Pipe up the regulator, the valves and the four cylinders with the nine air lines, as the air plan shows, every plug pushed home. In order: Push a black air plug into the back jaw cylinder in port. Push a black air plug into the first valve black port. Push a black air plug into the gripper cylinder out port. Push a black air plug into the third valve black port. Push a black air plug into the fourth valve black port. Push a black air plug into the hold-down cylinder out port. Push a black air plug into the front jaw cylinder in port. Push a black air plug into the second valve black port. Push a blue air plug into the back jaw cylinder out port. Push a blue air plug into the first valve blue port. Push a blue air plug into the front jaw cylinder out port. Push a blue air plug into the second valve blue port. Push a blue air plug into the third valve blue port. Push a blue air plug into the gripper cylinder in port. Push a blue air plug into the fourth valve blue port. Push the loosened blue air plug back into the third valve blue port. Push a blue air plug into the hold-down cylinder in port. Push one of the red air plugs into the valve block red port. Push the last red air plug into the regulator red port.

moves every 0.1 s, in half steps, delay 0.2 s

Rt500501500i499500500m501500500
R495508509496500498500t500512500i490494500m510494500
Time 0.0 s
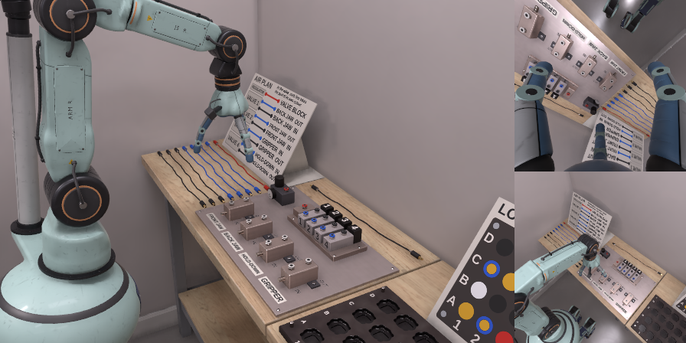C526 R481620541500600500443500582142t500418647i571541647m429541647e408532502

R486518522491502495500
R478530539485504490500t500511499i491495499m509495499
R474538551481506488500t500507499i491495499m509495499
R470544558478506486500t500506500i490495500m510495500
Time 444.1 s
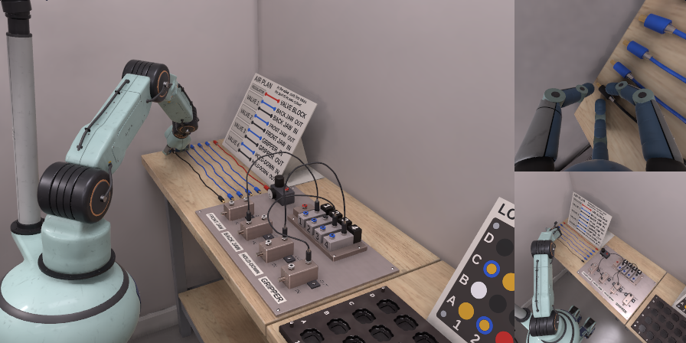C526 R421682686467566567529575441021t500481646i516509646m484509647e427588576

R500500500502500500500
hold
R500500500
hold
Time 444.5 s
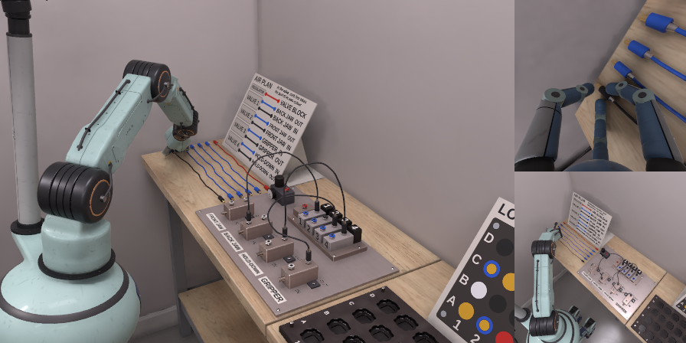C526 R421682686467565568529576442021t500481646i516509646m484509647e427587576

hold
R502502500
R502502500500498502500
R502504502502494502500
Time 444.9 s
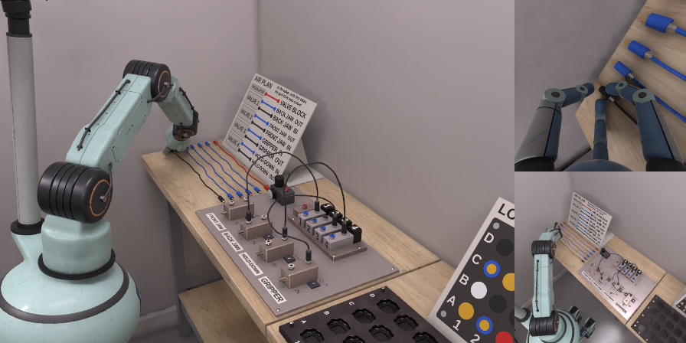C526 R421682686467565568529576442021t500481646i516509646m484509647e428588576

R502504502502494502500
R502504502502496502500
R500504502500496500500
R500502502500498500500
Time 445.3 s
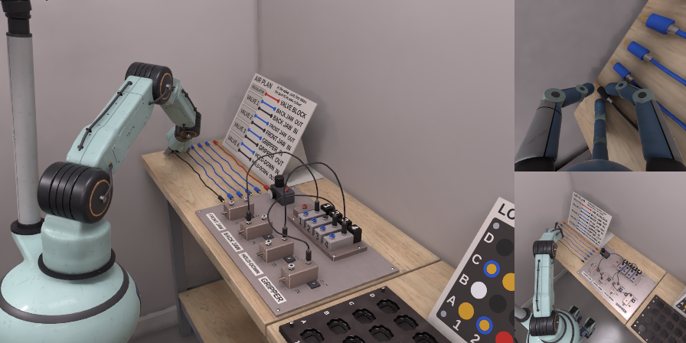C526 R422683686463563568530577444021t500481646i516509646m484509647e429590577

hold
Ri501502500m500502500
Ri501502501
hold
R500502500
hold
Ri502503501m499503501
hold
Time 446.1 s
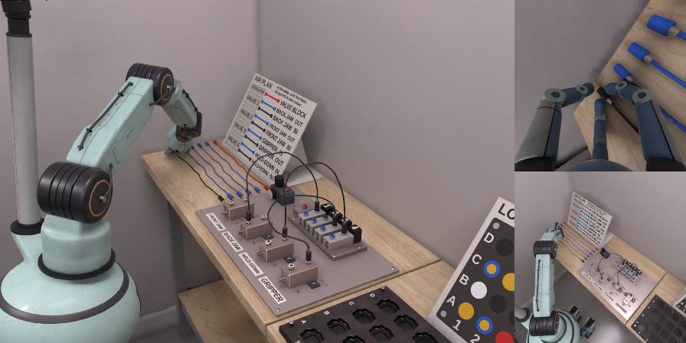C526 R422683686463563568530577444021t500481646i516509646m484509646e429590577

hold
Ri493497500m507497500
hold
Ri493497500
Ri496499500m504499500
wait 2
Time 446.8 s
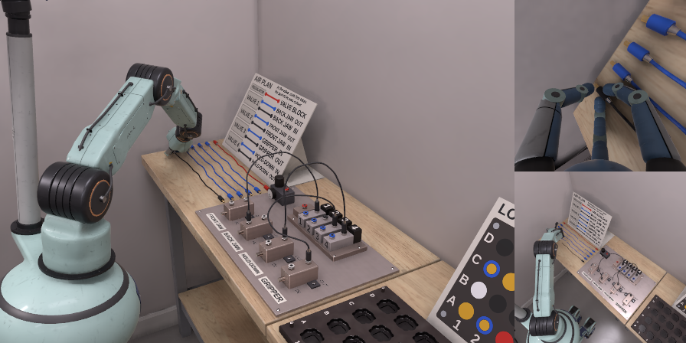C526 R422683686463563568530577444015t500481646i513506648m487506648e429590577

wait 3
R500498500
R500494502
R500488502
R500484500
R500482496
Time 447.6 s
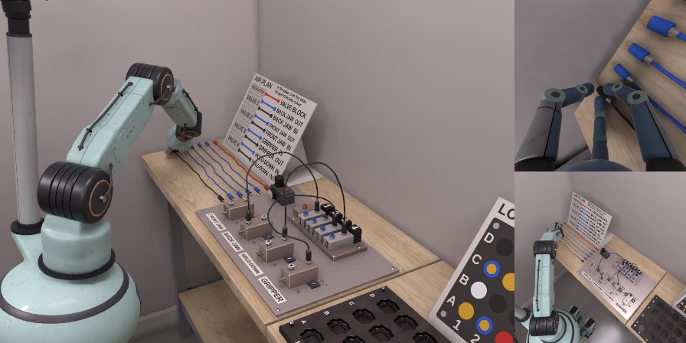C526 R422682686463563568530577444015t500481646i513506648m487507648e429589577

R500482496
R498482498
R498482498
R500488498
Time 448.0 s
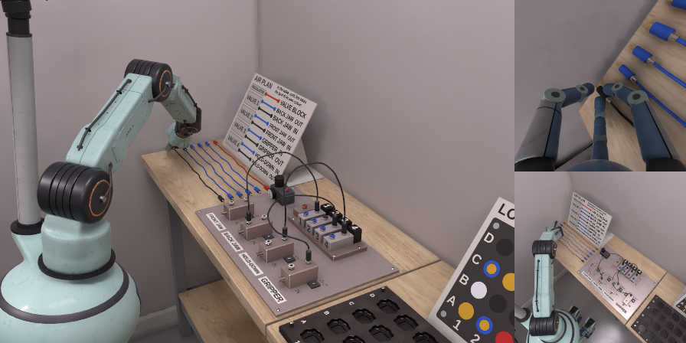C526 R421677685463563568530577444015t500481646i513506648m487507648e429586575

hold
hold
hold
R500506500
R500510500
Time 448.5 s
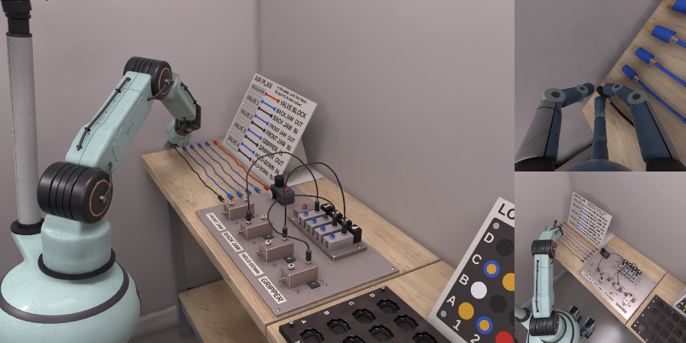C526 R421676685463563568530577444015t500481646i513506648m487507648e428585575

R500514500
R498516500
R500520500
R500520500
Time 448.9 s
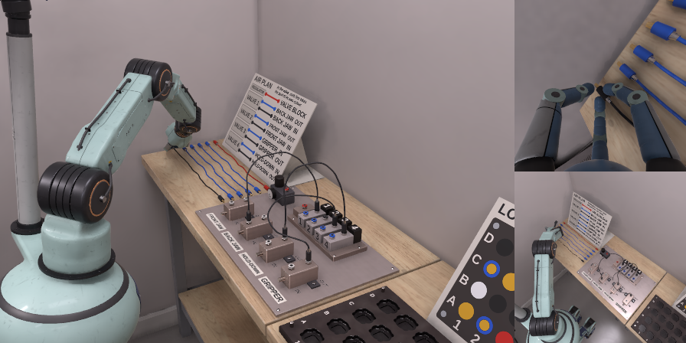C526 R421679685463563568530577444015t500481646i513506648m487507648e429587576

R502516498
R500510498
R500504500
hold
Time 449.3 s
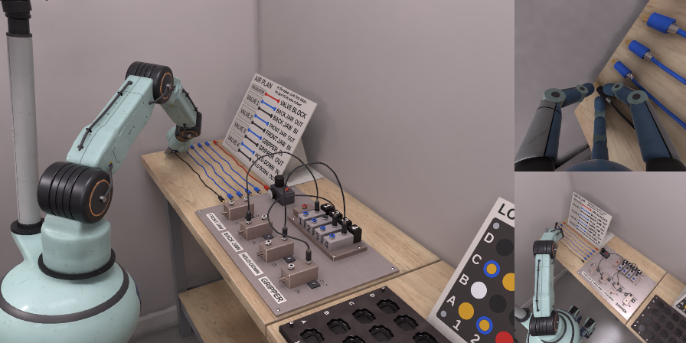C526 R421683685463563568530577444015t500481646i513506648m487507648e429589576

hold
Ri497500499m503500499
Ri499500500m501500500
Rt500499500i501501500m499501500
Rt500496500i503502500m497502500
Rt500497500i504502500m496502500
Rt500501500m497502500
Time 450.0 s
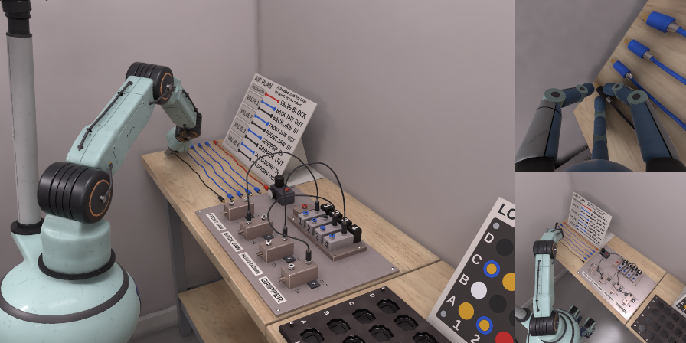C526 R421683685463563568530577444017t500481646i513507648m486507648e429589576

hold
Ri502502500
Rm498502500
hold
hold
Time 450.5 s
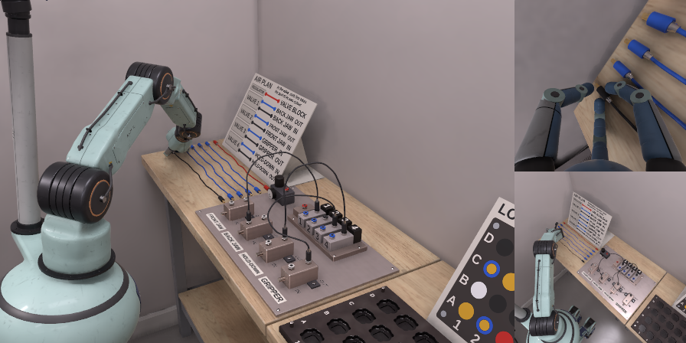C526 R421682685463563568530577444021t500481646i517508648m483509647e429589576

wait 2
Ri501502501
R500498500m499502501
R502484498
R504464496498498500500m500501501
R508446483489494495500i502502499m498501499
R511442473483492490500i501501499m499500499
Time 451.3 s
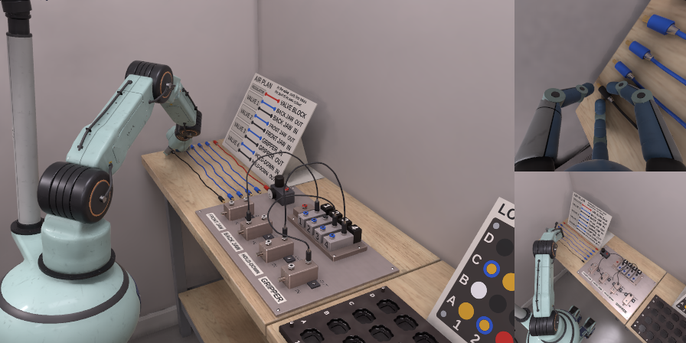C526 R422679685462564567531577444023t500481646i517510648m482510648e429586575

R510462479487494491500t500499500i500500498m500500498
R503490492
hold
hold
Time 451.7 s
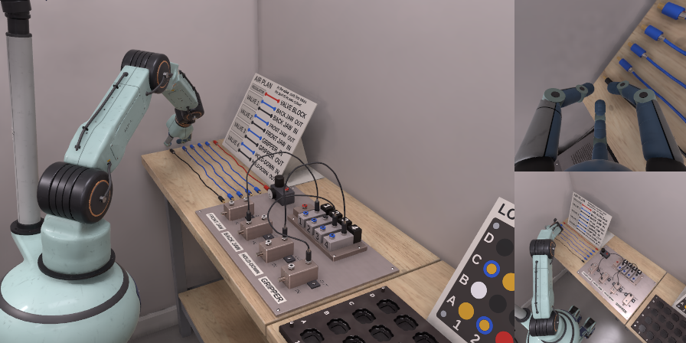C526 R424671680463571560537571439024t500480646i518510647m482510647e428580572

R509478475489494493500
R518462450478488484500t500503499i495497498m505497498
R524462443476482483500t500499500i500499500m500501500
R522476449480478482500t500503499i496498498m504498498
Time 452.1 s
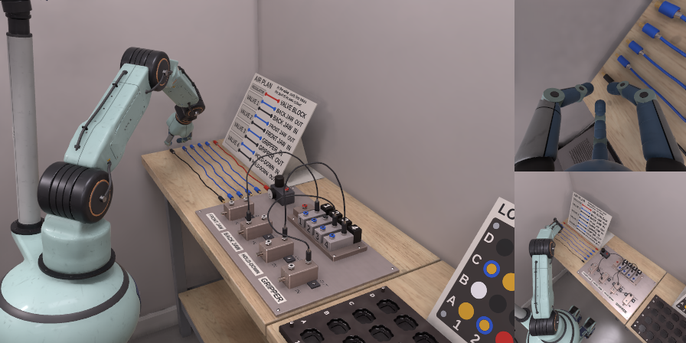C526 R425667675465577553543564436023t500480646i517510646m483510646e428575569

R521484453484472482500t500505498i494496497m506496497
R517484456488468483500t500507497i492496496m508495496
R516484460490468485500t500505498
R514484464490468485500t500496502i506503503m495503503
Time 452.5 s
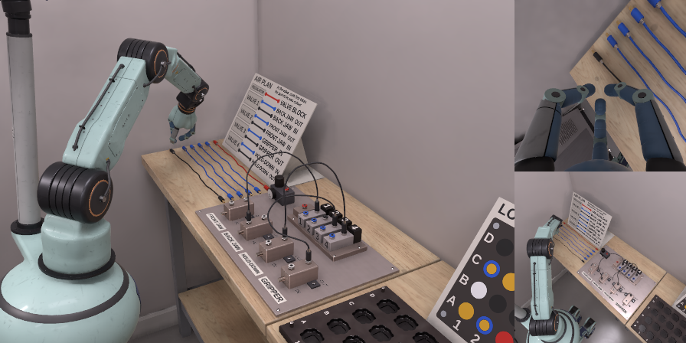C526 R430663664467587537563550440010t500485644i511506643m489506643e429571566

R512486466490468483500t500494503
R510490467490468483500i507504504m493504504
R511492469490468485500
R511492469490468485500
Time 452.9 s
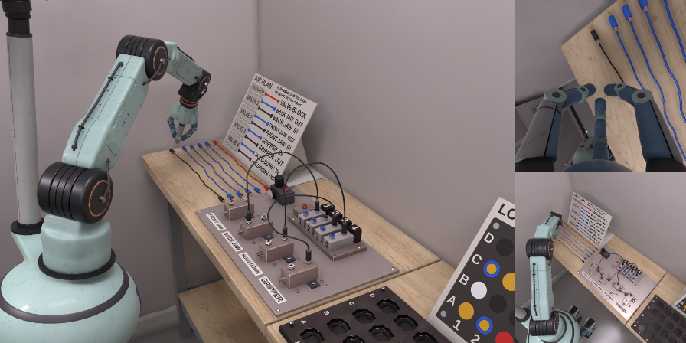C526 R433660656470592524581538454019t500482646i516509646m485509646e428569564

R511492469490468483500
R511494469490468483500
R511494469490468485500
R513496468490468485500
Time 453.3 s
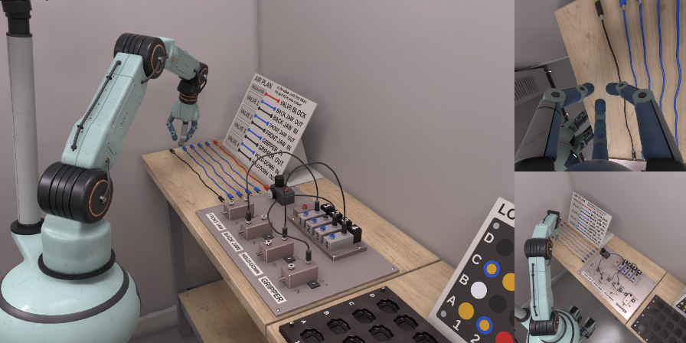C526 R436659648478597510594523476021t500481646i516509646m484509646e427568564

R513498468492468487500
R513500468495466489500
R513500468497464492500
R513500468500464496500
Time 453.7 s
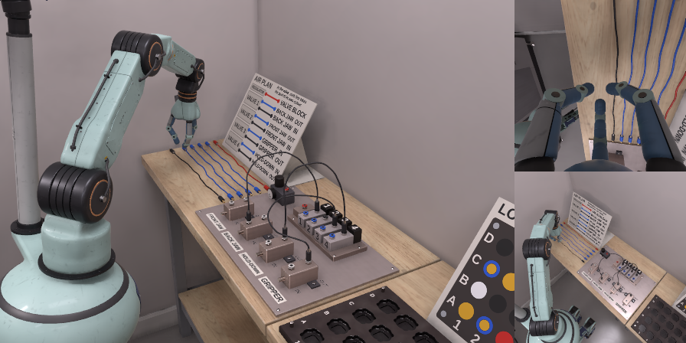C526 R438658642486599502599514496021t500481646i516509646m484509646e426566562

R515500468500464498500
R516500466500464498500
R517498468500464498500
R515498468500464498500
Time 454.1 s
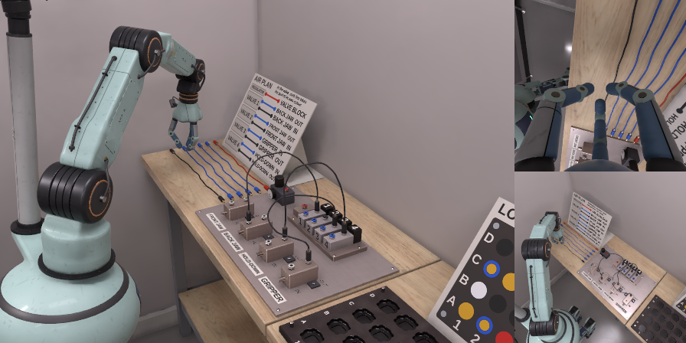C526 R442658634488599498596512527021t500481646i516509646m484509646e427562559

R515498468502464498500
R515500468502464498500
R517500468500464498500
R517500468500464498500
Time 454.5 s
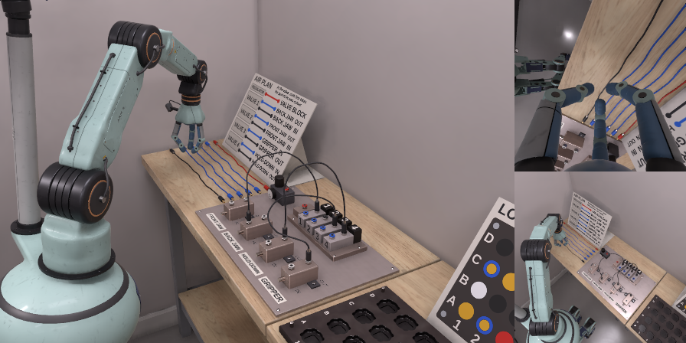C526 R445658628490599497587510549021t500481646i516509646m484509646e427559555

R517502470500464498500
R517500470502464498500
R517500468502464498500
R517500468500464498500
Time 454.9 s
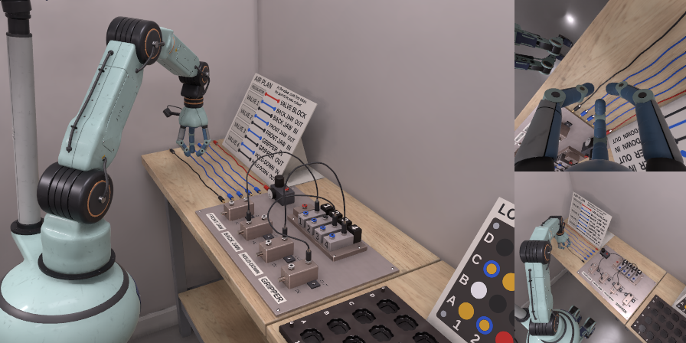C526 R449658620493600495568508573021t500481646i516509646m484509646e428556551

R519500470498464498500
R519500472498464498500
R519500474494466499500
R519502474490466501500
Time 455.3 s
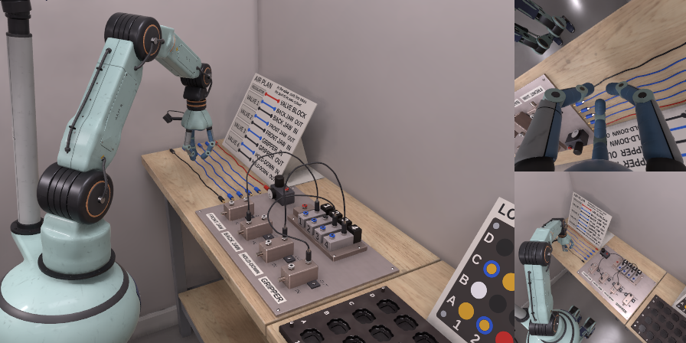C526 R453658614496600493549508587021t500481646i516509646m484509646e428553548

R521506475490464501500
R522508477490464501500
R520508478488466501500
R520510478488466499500
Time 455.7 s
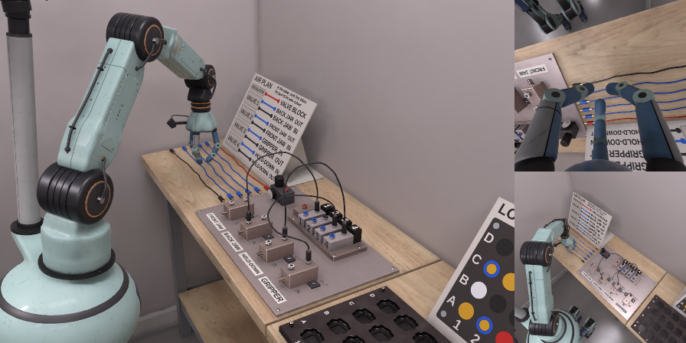C526 R458659608498599485521515597021t500481646i516509646m484509646e430554548

R520512478490466499500
R520514478490466501500
R519518476488464501500
R519520476488466501500
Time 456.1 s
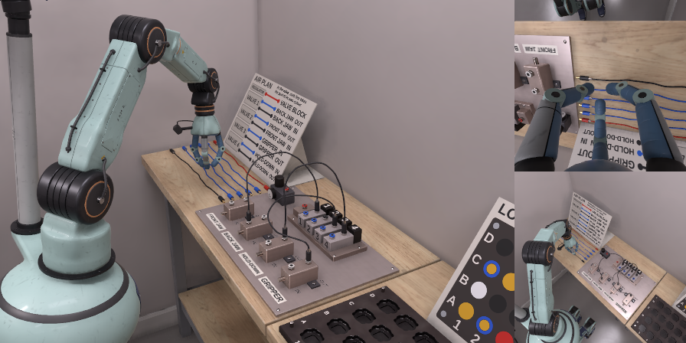C526 R462662604502598478499522598021t500481646i516509646m484509646e431556549

R521522473488466501500
R521526473490466499500
R519542472490468497500
R519558472487472495500
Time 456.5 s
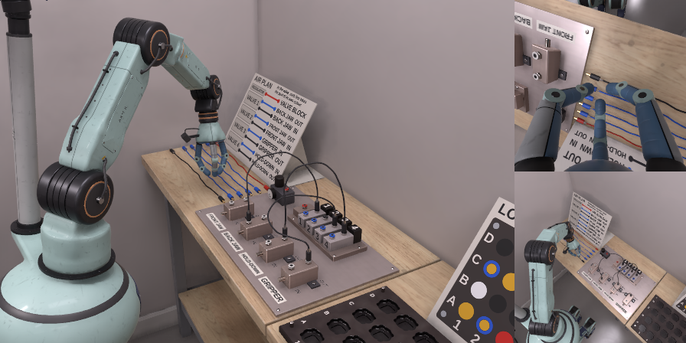C526 R467666598508595471474530592021t500481646i516509646m484509646e433557551

R516554478490482497500
R511540487494488497500
R503520494
hold
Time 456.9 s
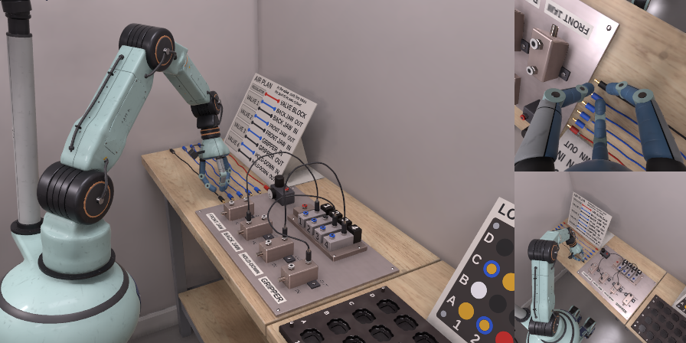C526 R470678593515593466460537584021t500481646i516509646m484509646e435562554

hold
hold
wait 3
R500502500498500498500
R500504500494500497500
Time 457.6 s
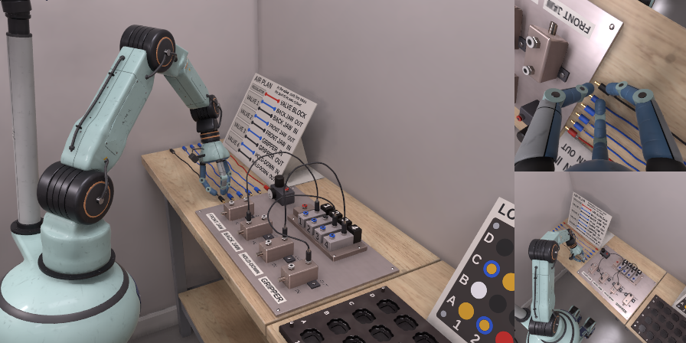C526 R470678593516593466460537584021t500481646i516509646m484509646e435562555

R500506500487500495500
R498508500485498494500
R498510500485498492500
R498510498487500493500
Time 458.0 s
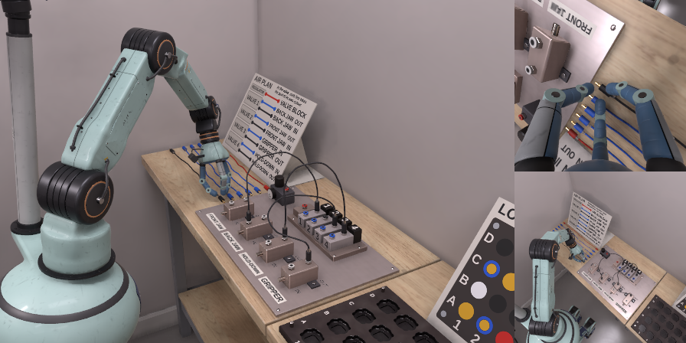C526 R470679593519589459461545581021t500481646i516509646m484509646e434565558

R494510499489500495500
R494510499491500495500
R492508499489500495500
R492504501487500493500
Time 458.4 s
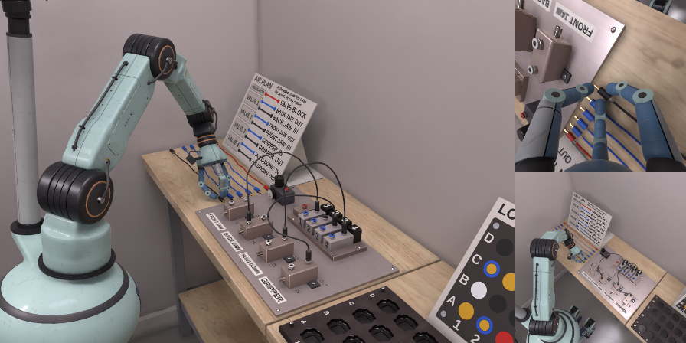C526 R469681592523584451464554576021t500481646i516509646m484509646e433569562

R492502501483500492500
R492502501483500492500
R492502501483500492500
R492502499483498492500m500501500
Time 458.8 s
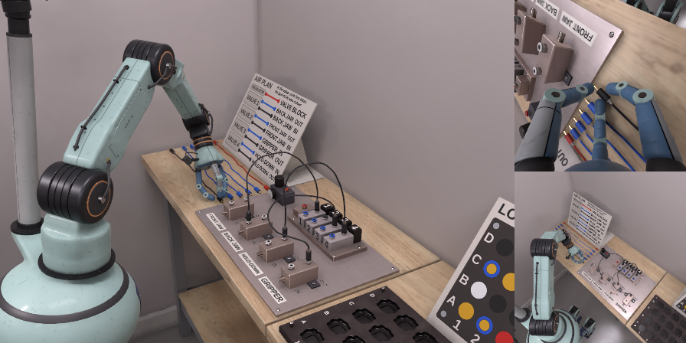C526 R468681592528577442467564569021t500481646i516509646m484509646e432574567

R492504499483500492500
R494504501485500492500
R496502500487500493500
R496502498492500497500
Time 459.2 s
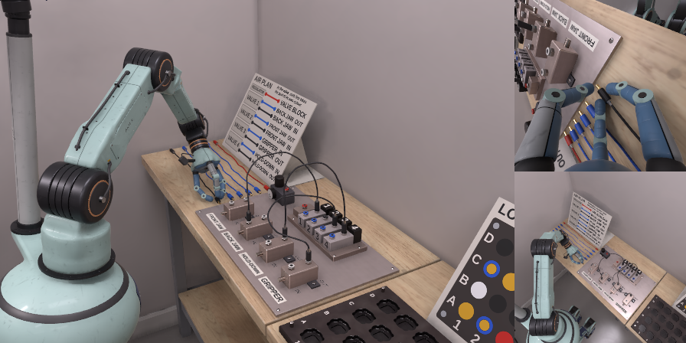C526 R466682592532567434471574561021t500481646i516509646m484509646e430580571

R498502498496500498500
hold
hold
hold
